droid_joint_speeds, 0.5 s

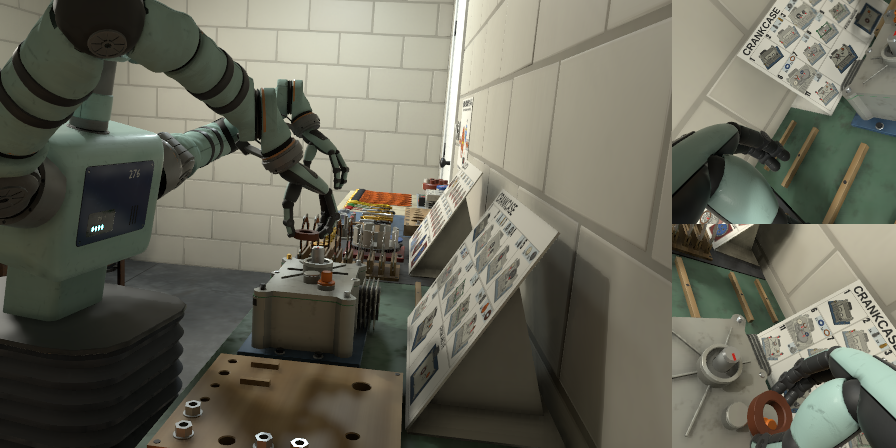R joints 136 49 -104 115 104 -52 76, 446 27 1053, -3 -1 -100, 79 61 -3, 35, tips 13 15 105, 20 62 105, 6 62 105. L joints -32 93 71 129 125 -89 53, 365 361 1093, 0 0 -100, -98 19 0, 66, tips 13 0 105, 20 -79 106, 5 -78 105. Torso joints 204. Camera 741 -872 1241, -26 95 -18, 96 28 6

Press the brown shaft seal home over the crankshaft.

[0.11, -0.53, 0.00, -0.35, 0.08, -0.12, 0.49, 0.74, 0.000, 0.000, 0.000, 0.000, 0.000, 0.000, 0.000, 0.000, 0.000, 0.00, 0.01, 0.00, 0.00, 0.00, 0.00, 0.01, 0.18, 0.000, 0.000, 0.000, 0.000, 0.000, 0.000, 0.000, 0.000, 0.000, 0.000]
